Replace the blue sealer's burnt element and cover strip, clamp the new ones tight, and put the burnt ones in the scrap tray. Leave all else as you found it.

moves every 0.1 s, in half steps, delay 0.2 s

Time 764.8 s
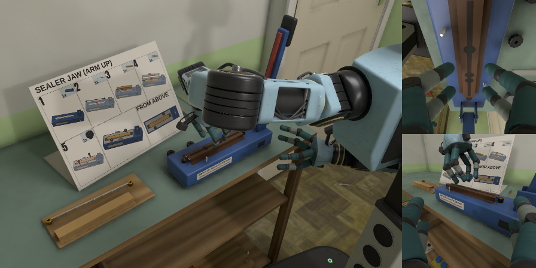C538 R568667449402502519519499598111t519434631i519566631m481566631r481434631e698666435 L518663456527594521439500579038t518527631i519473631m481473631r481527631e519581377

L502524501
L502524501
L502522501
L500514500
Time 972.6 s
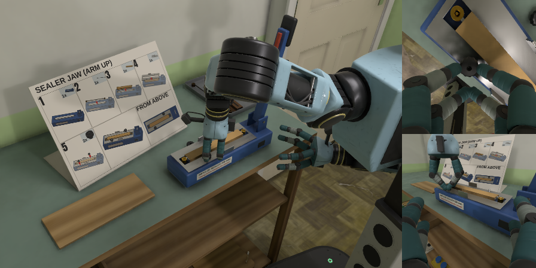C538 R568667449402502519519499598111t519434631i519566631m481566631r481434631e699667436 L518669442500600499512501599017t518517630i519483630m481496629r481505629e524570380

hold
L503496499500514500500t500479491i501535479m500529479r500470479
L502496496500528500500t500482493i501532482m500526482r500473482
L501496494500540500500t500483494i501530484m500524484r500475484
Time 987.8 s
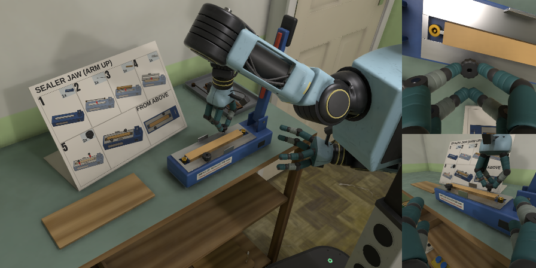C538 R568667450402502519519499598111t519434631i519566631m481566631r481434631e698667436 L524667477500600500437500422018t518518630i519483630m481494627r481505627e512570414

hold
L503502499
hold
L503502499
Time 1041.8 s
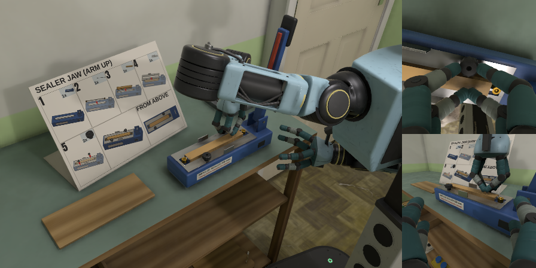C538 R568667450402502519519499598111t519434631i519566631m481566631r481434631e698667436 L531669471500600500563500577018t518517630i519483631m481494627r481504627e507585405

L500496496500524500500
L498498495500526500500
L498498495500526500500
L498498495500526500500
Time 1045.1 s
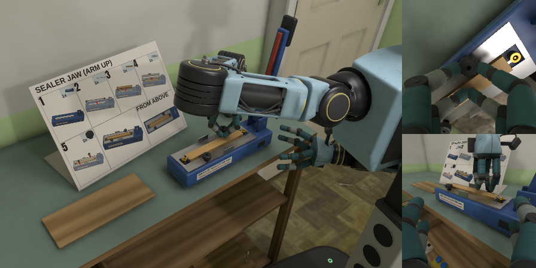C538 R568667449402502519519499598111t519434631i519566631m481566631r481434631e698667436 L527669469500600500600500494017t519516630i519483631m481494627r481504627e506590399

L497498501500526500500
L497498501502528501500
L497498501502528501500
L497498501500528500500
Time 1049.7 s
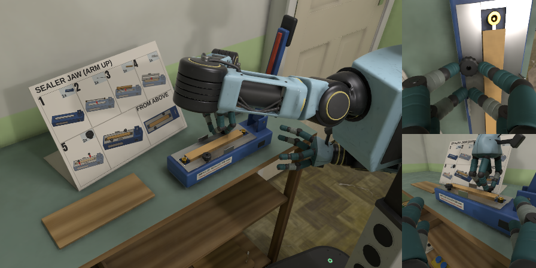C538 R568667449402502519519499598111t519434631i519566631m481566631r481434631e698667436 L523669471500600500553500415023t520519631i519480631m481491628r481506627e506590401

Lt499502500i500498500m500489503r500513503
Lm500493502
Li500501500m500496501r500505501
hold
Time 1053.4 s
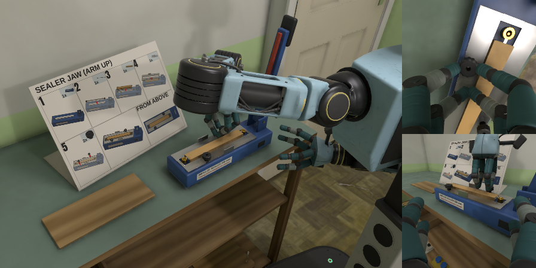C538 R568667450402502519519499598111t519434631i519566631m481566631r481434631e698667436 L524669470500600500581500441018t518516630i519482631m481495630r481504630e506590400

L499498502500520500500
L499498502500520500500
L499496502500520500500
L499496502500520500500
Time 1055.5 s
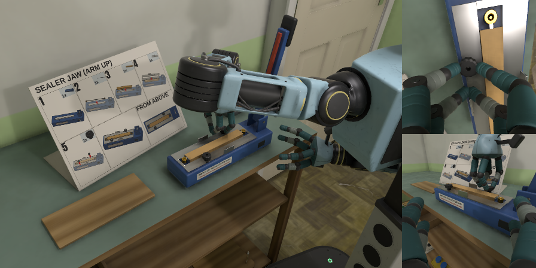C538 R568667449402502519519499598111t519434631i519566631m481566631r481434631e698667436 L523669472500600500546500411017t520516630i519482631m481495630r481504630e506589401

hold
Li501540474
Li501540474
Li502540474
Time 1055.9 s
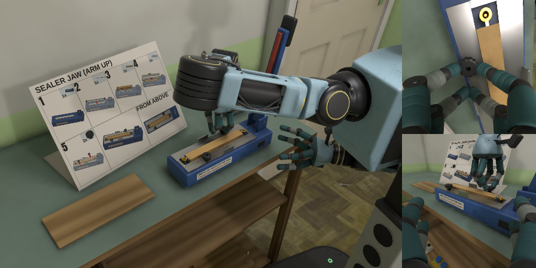C538 R568667450402502519519499598111t519434631i519566631m481566631r481434631e698667436 L522669472500600500538500407017t520516630i519482631m481495630r481504630e506589402

Li502540474
L504498502500506500500i502540474
L504498502500512500500i502540474
L501498503500516500500i502540474
L501498503500520500500i502540474
L501498503500520500500i502540474
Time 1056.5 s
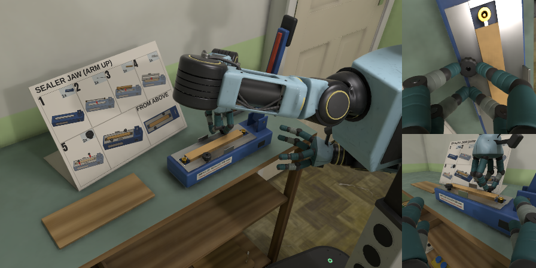C538 R568667449402502519519499598111t519434631i519566631m481566631r481434631e698667436 L522669472500600500535500406017t520516630i519482631m481495630r481504630e506589402

L501498503500520500500i502540473
L501498503500520500500t498474487i502540473
L501498503500520500500i502540473
L501498503500516500500i502540473
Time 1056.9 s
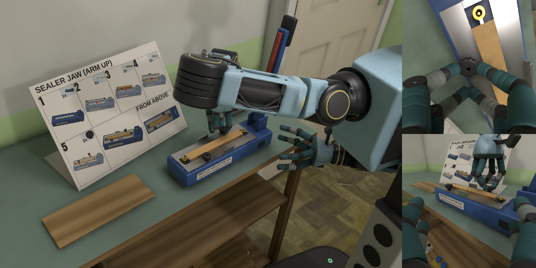C538 R568667449402502519519499598111t519434631i519566631m481566631r481434631e698667436 L522669473500600500525500403017t520516630i519482630m481495630r481504630e506588403

L502498501i503540473
L502498501500506500500i503540473
Li503540473
Li503540473
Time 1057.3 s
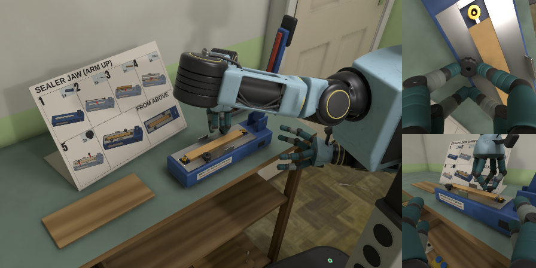C538 R568667449402502519519499598111t519434631i519566631m481566631r481434631e698667436 L522669473500600500518500402017t519516630i519482630m481495630r481504630e506588403

Li503540473
Li503540473
L502498501500508500500i503540473
L501498503500516500500i503540473
L501498503500520500500i503540473
L503498503500522500500i503540473
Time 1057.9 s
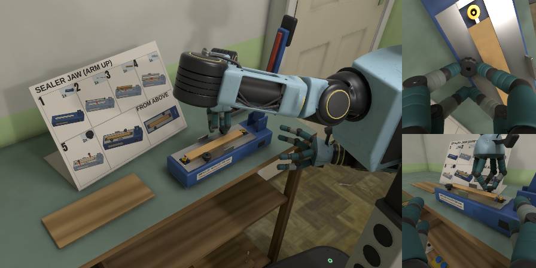C538 R568667449402502519519499598111t519434631i519566631m481566631r481434631e698667436 L522669473500600500517500401017t519516630i519482630m481495630r481504630e506588403

L503498503500522500500i503540473
L503498503500522500500i503540473
Li503540473
Li503540473
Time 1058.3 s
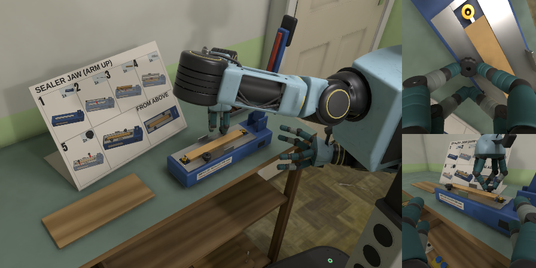C538 R568667449402502519519499598111t519434631i519566631m481566631r481434631e698667436 L522669474500600500506500400017t519516630i519482630m481495630r481504630e506587404

L502498501i503540473
Li503540473
Li504540473
Li504540473
Lt499486495i502523490m500520488r500480488
Lt500499500i500499500m500501500r500500499
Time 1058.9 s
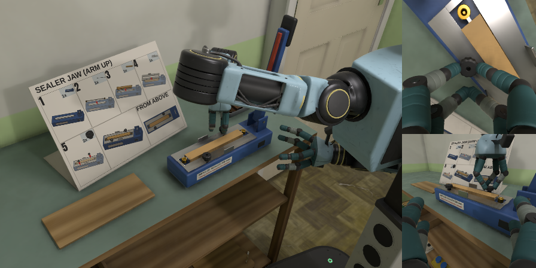C538 R568667449402502519519499598111t519434631i519566631m481566631r481434631e698667436 L522669474500600500500500400017t519516630i519482630m481495630r481505630e506587404

Lt500502500i500498500m500498500r500502500
L503498499t500504500i500496500m500496500r500504500
Lt499509500i500492500m500486500r500514500
Lt499510500i500491500m500484500r500515500
Lt499505500i500496500r500513500
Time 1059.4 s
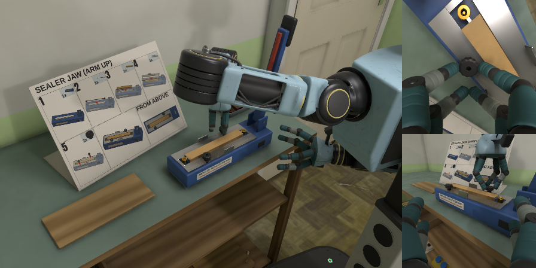C538 R568667449402502519519499598111t519434631i519566631m481566631r481434631e698667436 L522669474500600500500500400025t519520631i519479631m481492631r481508630e506587404

Lt500499500i500501500r500508500
Li500503500
Lm500498500
L503494499
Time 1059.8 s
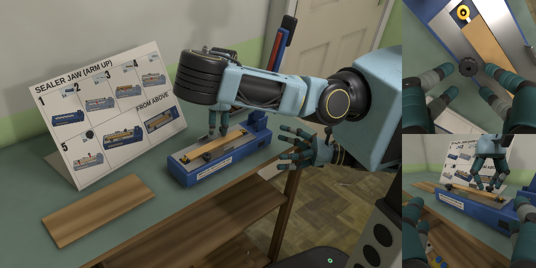C538 R568667449402502519519499598111t519434631i519566631m481566631r481434631e698667436 L522669474500600500499500400035t519526631i519474631m481477631r481523630e506587404

L503488499
L502482501
L502476501
L502476501
hold
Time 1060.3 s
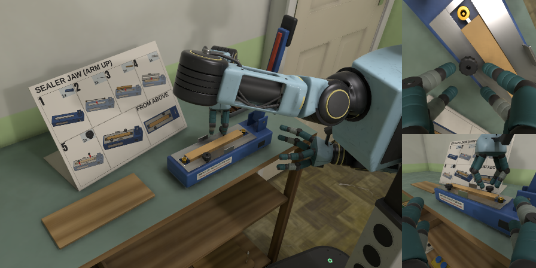C538 R568667449402502519519499598111t519434631i519566631m481566631r481434631e698667436 L522667474500600500499500400032t519524631i519476631m481476631r481524631e506587404

hold
hold
hold
L501498494500486500500
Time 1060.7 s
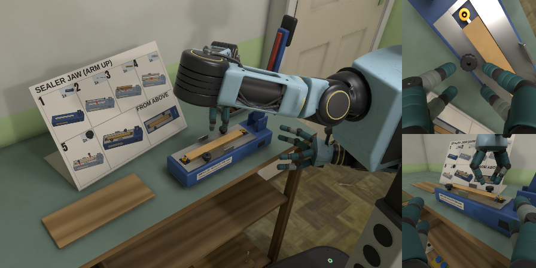C538 R568667449402502519519499598111t519434631i519566631m481566631r481434631e698667436 L522665474500600500499500400032t519524631i519476631m481476631r481524631e506587403

L500496487500470500500e498526477
L499494479500458500500
L498492475501452503500
L499492473499450502500e502544463
Re500500500 L499494473499446502500e505514469
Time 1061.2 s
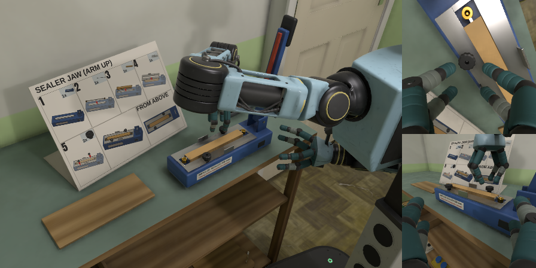C538 R568667450402502519519499598111t519434631i519566631m481566631r481434631e698667436 L522664472501600500513500401032t519524631i519476631m481476631r481524631e506590400

L499494473500444500500
L499494473500442500500
L498492471500440500500
L498494471500440500500
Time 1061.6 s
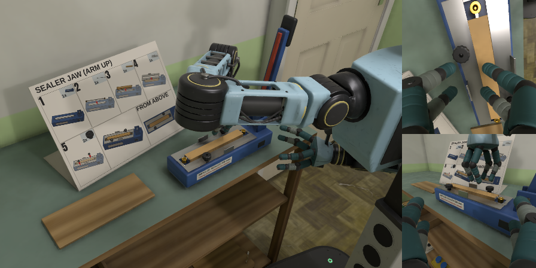C538 R568667449402502519519499598111t519434631i519566631m481566631r481434631e698667436 L521663468500600500543500409032t519524631i519476631m481476631r481524631e507594394

L497494468500438500500
L497496468498436499500
L499496464498434499500
L500496462500434500500
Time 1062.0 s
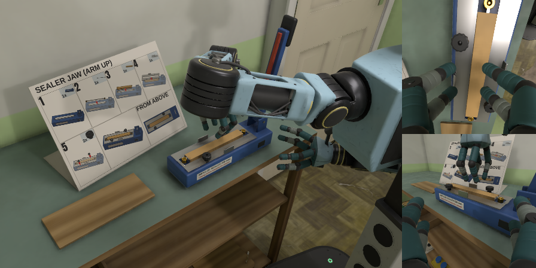C538 R568667449402502519519499598111t519434631i519566631m481566631r481434631e698667436 L521662463500600501572501430032t519524631i519476631m481476631r481524631e511584391

L499496460500434500500
L499496460500434500500
L500498462498432499500
L499498464498432499500
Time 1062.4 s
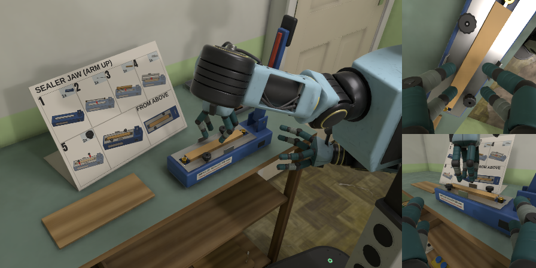C538 R568667449402502519519499598111t519434631i519566631m481566631r481434631e698667436 L520662457500600501593500463032t519524631i519476631m481476631r481524631e516576387

L500498467500432500500
L499498469500432500500
L499498473499432502500
L498498477500434500500
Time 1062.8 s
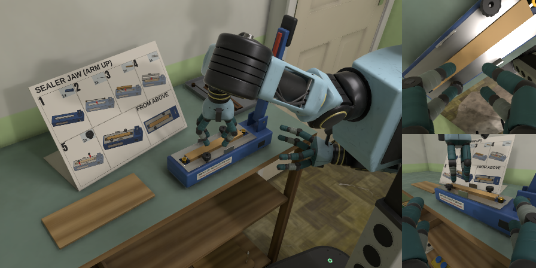C538 R568667449402502519519499598111t519434631i519566631m481566631r481434631e698667436 L520662450500600500600500502032t519524631i519476631m481476631r481524631e521570383

L499498479498434499500
L499500482500436500500
L501500483500436500500e520474505
L500502485500438500500
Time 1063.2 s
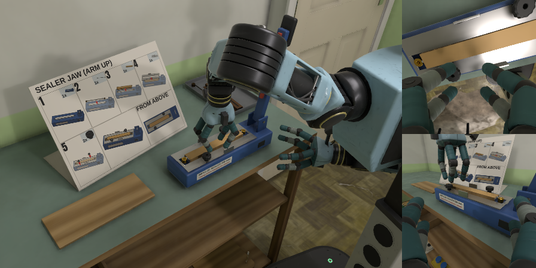C538 R568667449402502519519499598111t519434631i519566631m481566631r481434631e698667436 L519662446500600501591500541032t519524631i519476631m481476631r481524631e526566382

L500502485500438500500e512488499
L501504487500440500500
L501504489500442500500e501510487
L502504492498446499500e499512488
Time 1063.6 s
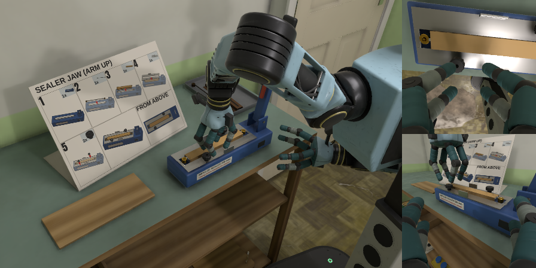C538 R568667449402502519519499598111t519434631i519566631m481566631r481434631e698667436 L519662443500600501570500572032t519524631i519476631m481476631r481524631e529562382

L501504494498448499500
L500504496499448502500
L501510498499450502500
L502514501500456500500
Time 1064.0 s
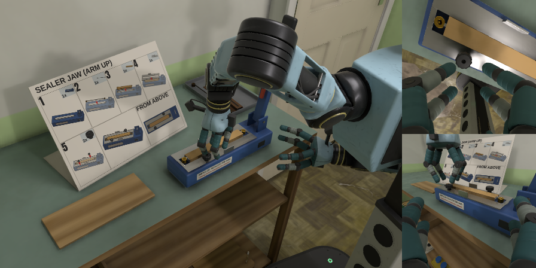C538 R568667449402502519519499598111t519434631i519566631m481566631r481434631e698667436 L519663442500600500542499591032t519524631i519476631m481476631r481524631e529563380

L502512501500470500500
hold
L502500501
hold
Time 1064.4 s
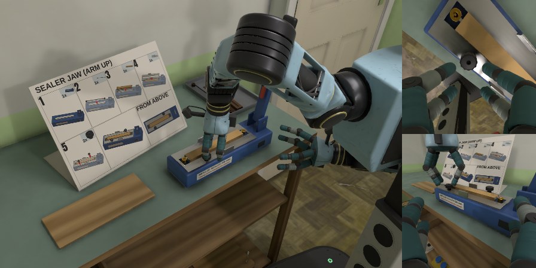C538 R568667449402502519519499598111t519434631i519566631m481566631r481434631e698667436 L519665441500600500517500599032t519524631i519476631m481476631r481524631e529562382

hold
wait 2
L502504501
L502510501
L500514500
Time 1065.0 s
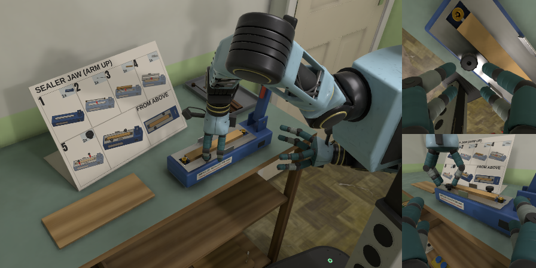C538 R568667449402502519519499598111t519434631i519566631m481566631r481434631e698667436 L519665441500600500515500599032t519524631i519476631m481476631r481524631e528562383

L500514500
L500514500
L502512501
L502508501
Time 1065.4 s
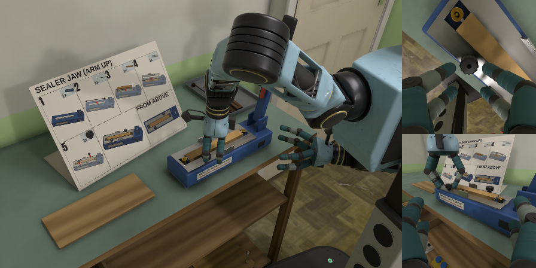C538 R568667449402502519519499598111t519434631i519566631m481566631r481434631e698667436 L518667441500600500515500599032t519524631i519476631m481476631r481524631e527563384

hold
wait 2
L502496501
L502494501t500494499i500510498m500510498r500491498
Lt500496500i500504500m500504500r500496500
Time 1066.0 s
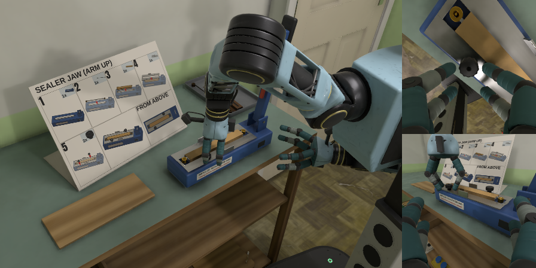C538 R568667449402502519519499598111t519434631i519566631m481566631r481434631e698667436 L518669442500600500515500599032t519524631i519476631m481476631r481524631e526564385

Lt500496501i500504501m500504501r500497501
Lt500497501i500498501m500502501r500498501
Lt500496501m500504501r500497501
Lt500495500m500505500r500496500
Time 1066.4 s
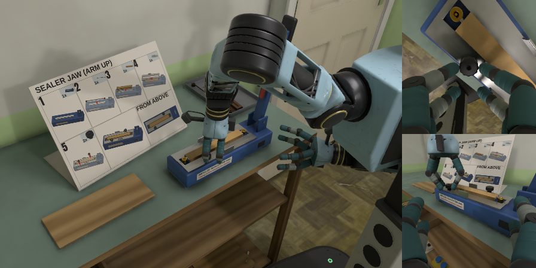C538 R568667449402502519519499598111t519434631i519566631m481566631r481434631e698667436 L518668442500600500515500599024t519520631i519480631m481481631r481520631e526563384

Lt500500499m500505500r500495500
Lt500501499m500505500r500495500
Lm500505500r500495500
Lm500505500r500495500
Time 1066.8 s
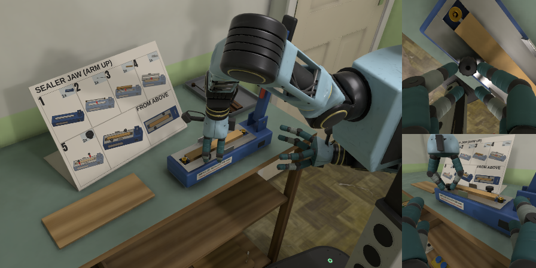C538 R568667449402502519519499598111t519434631i519566631m481566631r481434631e698667436 L518668442500600500515500599024t519518631i519478631m481486631r481515631e526563384

Lm500505500r500495500
Lm500505500r500495500
Lm500505500r500495500
Lr500495500
